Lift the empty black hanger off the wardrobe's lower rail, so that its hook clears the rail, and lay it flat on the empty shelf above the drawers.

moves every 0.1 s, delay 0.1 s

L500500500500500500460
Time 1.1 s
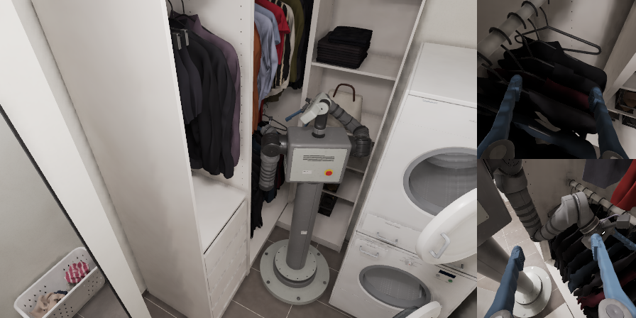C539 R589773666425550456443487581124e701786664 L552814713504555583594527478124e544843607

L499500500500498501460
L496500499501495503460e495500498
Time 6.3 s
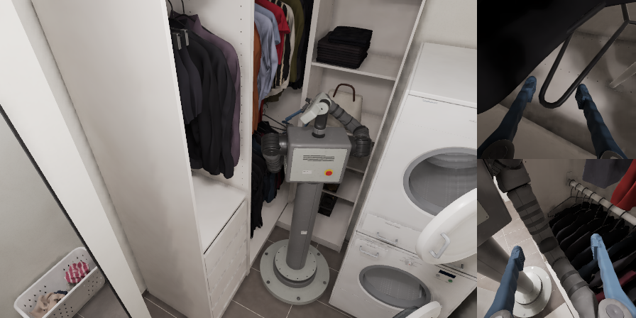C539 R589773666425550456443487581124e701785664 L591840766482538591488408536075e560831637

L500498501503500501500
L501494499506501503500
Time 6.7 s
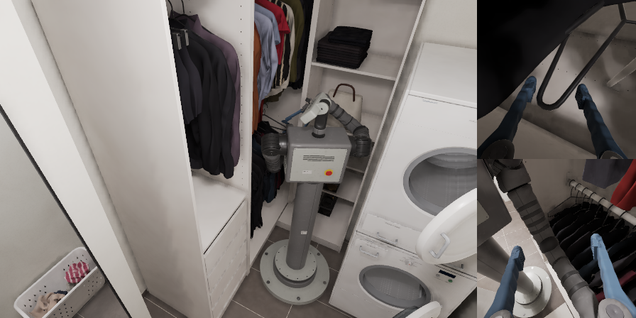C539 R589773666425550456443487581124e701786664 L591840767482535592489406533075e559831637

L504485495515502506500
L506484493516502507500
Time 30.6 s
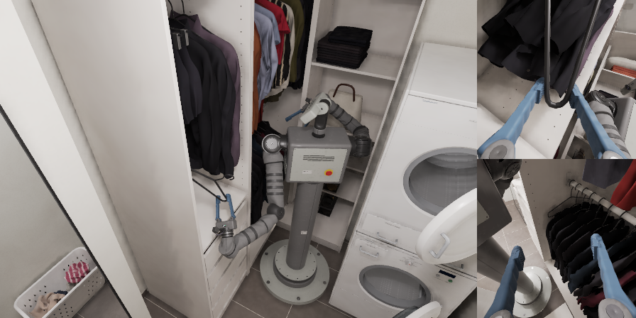C539 R589773666425550456443487581124e701786664 L479780521488441580590459484040e550816524

L474517507488508473500
L475520511487506472500e496488490
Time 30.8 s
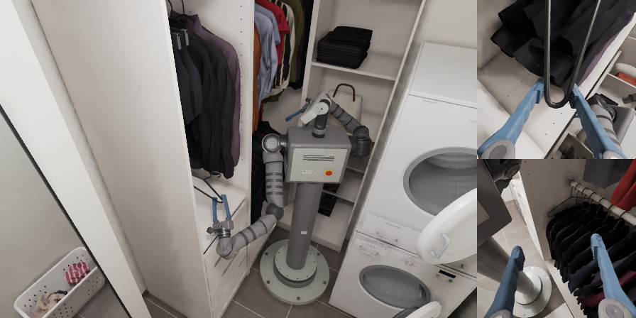C539 R589773666425550456443487581124e701786664 L475783521484449584582445482040e548812520

L475524514486503472500
L473530516483499472500
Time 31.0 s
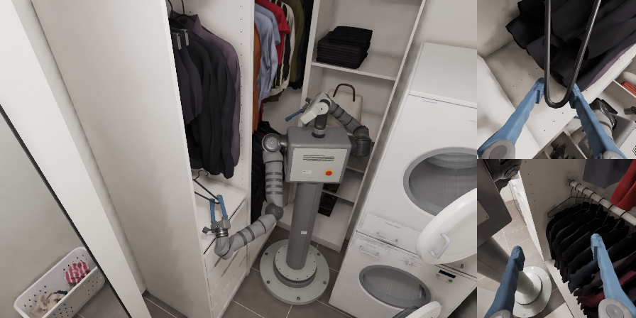C539 R589773666425550456443487581124e701786664 L470786522481458589570431483040e547809517

L472533516481494474500
L470531510478488480500
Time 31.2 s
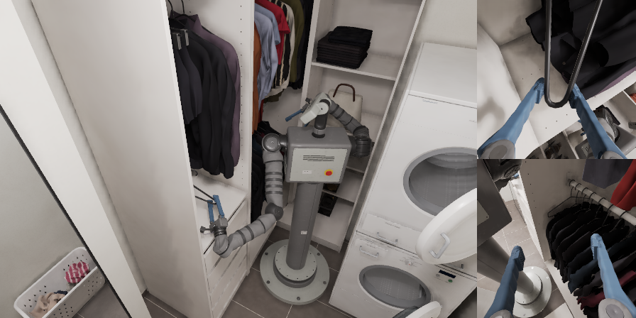C539 R589773666425550456443487581124e701786664 L466791525476470592558419489040e547808517

L471524503478485489500
L476515498481487496500e507500501
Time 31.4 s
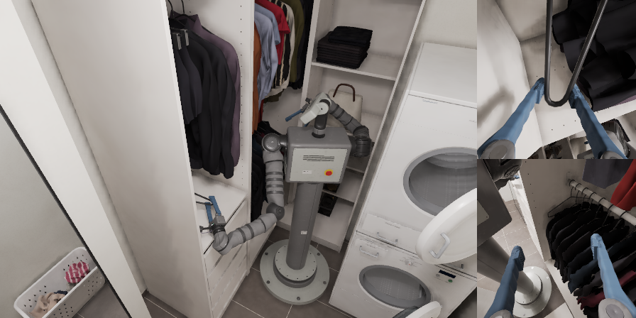C539 R589773666425550456443487581124e701786664 L461797528468486594545411502039e549807516

L484509497486491499500
L492505498492495500500
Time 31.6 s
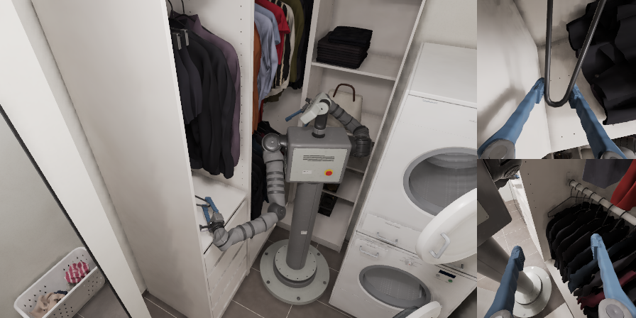C539 R589773666425550456443487581124e701785664 L456800528460499592541411518039e550807516

hold
hold
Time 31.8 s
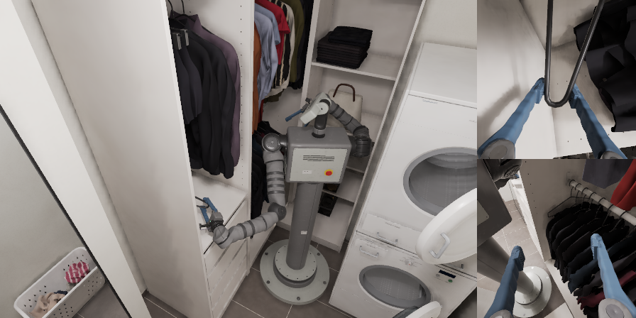C539 R589773666425550456443487581124e701785664 L454801527456505590540412525039e551807516

hold
hold
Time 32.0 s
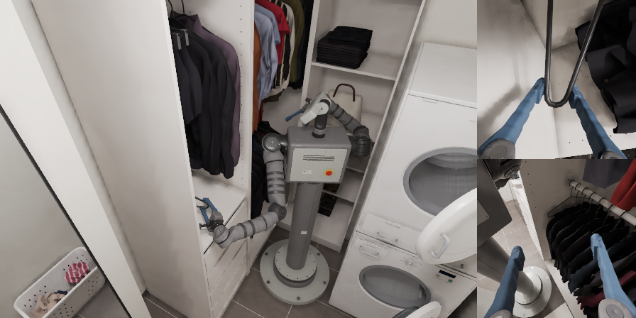C539 R589773666425550456443487581124e701785664 L454801527456506590540412526039e551807516

hold
hold
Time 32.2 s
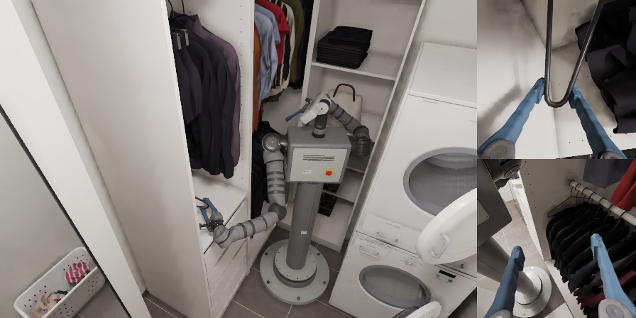C539 R589773666425550456443487581124e701785664 L454801527456506590540412526039e551807516

hold
hold
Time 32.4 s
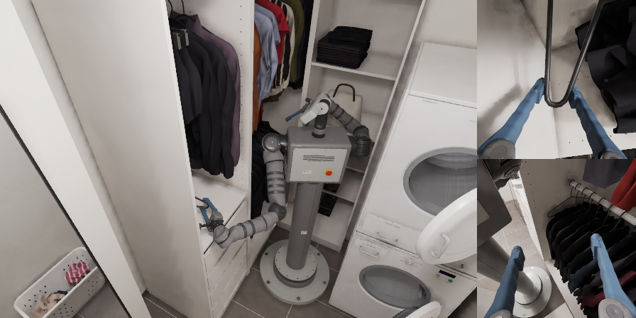C539 R589773666425550456443487581124e701786664 L454801527456506590540412526039e551807516

hold
hold
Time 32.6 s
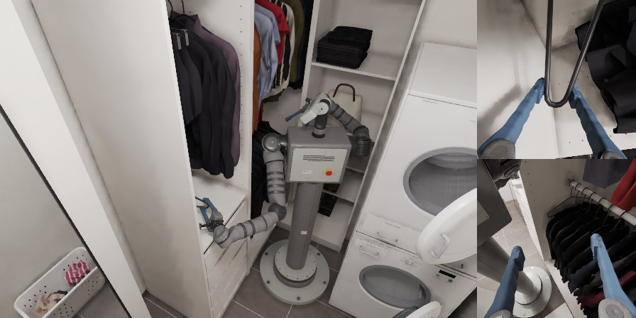C539 R589773666425550456443487581124e701786664 L454801527456506589540412526039e551807516

hold
hold
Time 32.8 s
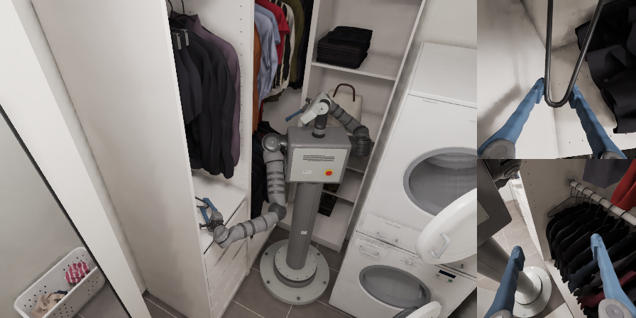C539 R589773666425550456443487581124e701786664 L454801527456506590540412526039e551807516

hold
hold
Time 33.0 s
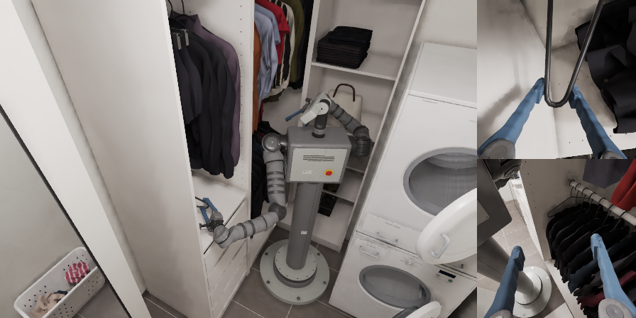C539 R589773666425550456443487581124e701786664 L454801527456506590540412526039e551807516

hold
hold
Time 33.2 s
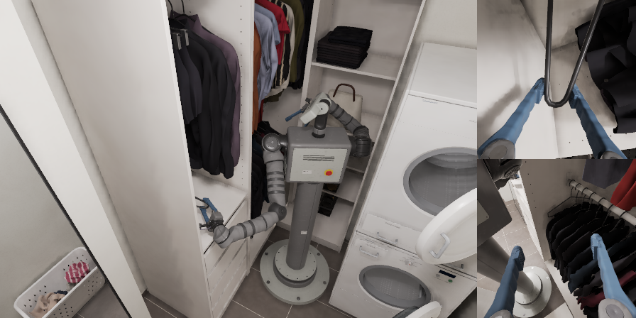C539 R589773666425550456443487581124e701786664 L454801527456506590540412525039e551807516

hold
hold
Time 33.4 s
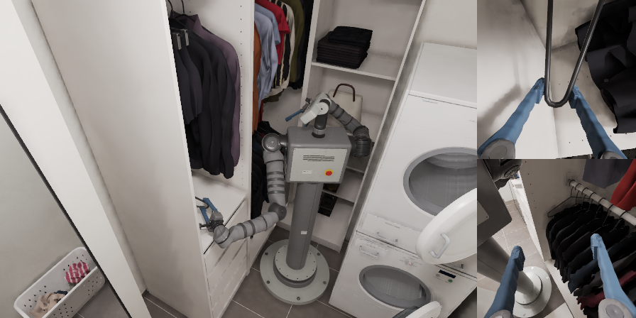C539 R589773666425550456443487581124e701786664 L454801527456506590540412526039e551807516

hold
hold
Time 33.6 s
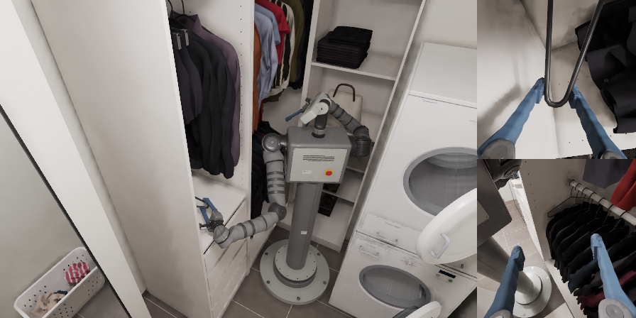C539 R589773666425550456443487581124e701786664 L454801527456506590540412526039e551807516

hold
hold
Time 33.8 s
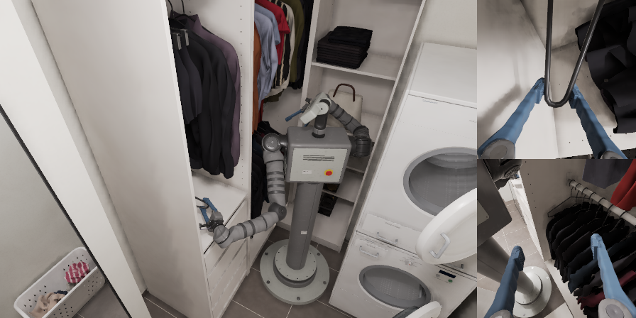C539 R589773666425550456443487581124e701786664 L454801527456506590540412526039e551807516

hold
hold
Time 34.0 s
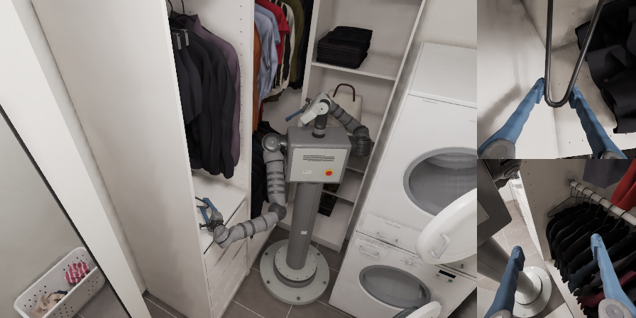C539 R589773666425550456443487581124e701786664 L454801527456506590540412525039e551807516

L499502501498500500500
L498505501495501499500
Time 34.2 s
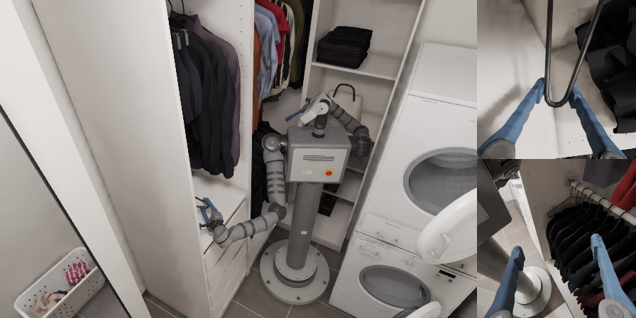C539 R589773666425550456443487581124e701786664 L454801527456506590540412526039e551807516

L495510501490502497500
L493515500485502495500
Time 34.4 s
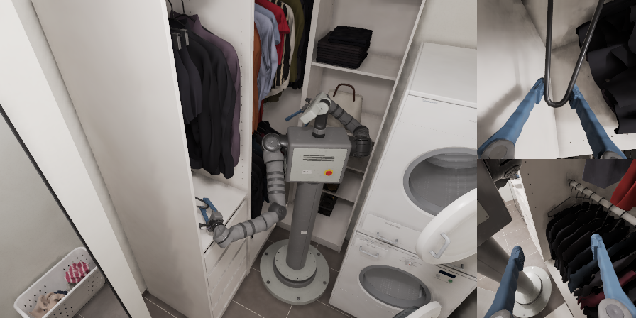C539 R589773666425550456443487581124e701786664 L454802528456508590540412527039e551806516

L491516499481502494500
L491515497478501494500e496481488
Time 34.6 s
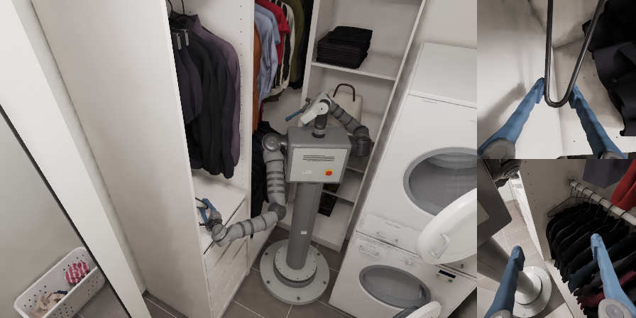C539 R589773666425550456443487581124e701786664 L452804528458516589538414533039e550804514

L491512495475499494500e496486491
L491509494473498495500e498488493
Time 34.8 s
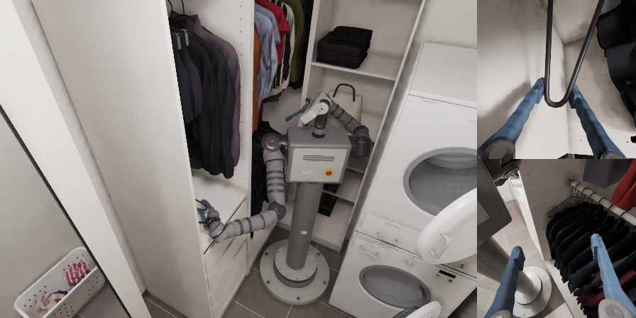C539 R589773666425550456443487581124e701786664 L451807527460528587535417543039e549800511

L493505493471497497500e500488493
L495503492470498498500e500490495
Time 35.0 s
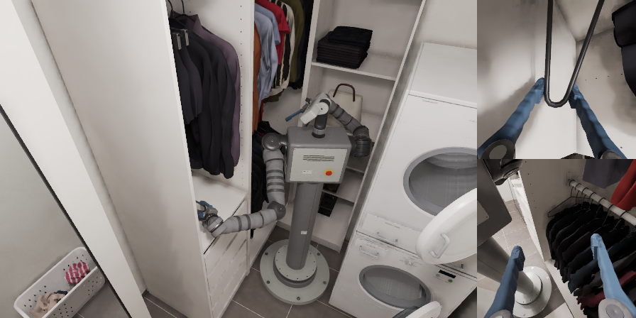C539 R589773666425550456443487581124e701786664 L449809526460543581532424556039e549798510

L498501491469499500500e500495497
L501502491469500501500e501495498
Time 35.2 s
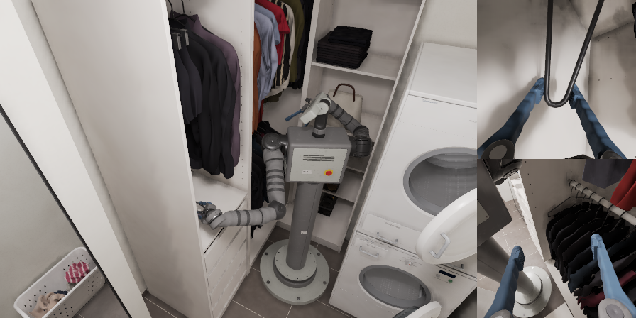C539 R589773666425550456443487581124e701785664 L448809525459557571530435570039e549796509

L503502491468501502500e502496498
L504504491469503502500e504494497
